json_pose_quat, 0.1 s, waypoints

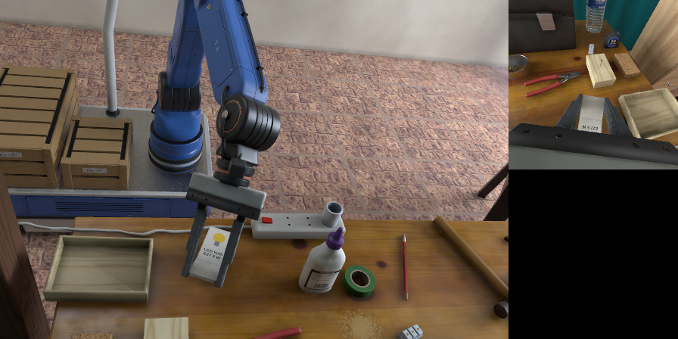R 296 -985 65, -25 -63 -74, -93 36 0, 49. Camera 219 -1416 726, 20 71 -67, 98 -13 16
{"arm": {"position": [0.296, -0.985, 0.065], "rotation": [0.299, 0.527, -0.769, 0.203], "gripper": 0.049}}

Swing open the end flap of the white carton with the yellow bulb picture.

{"arm": {"position": [0.299, -0.979, 0.073], "rotation": [0.388, 0.501, -0.726, 0.266], "gripper": 0.047}}
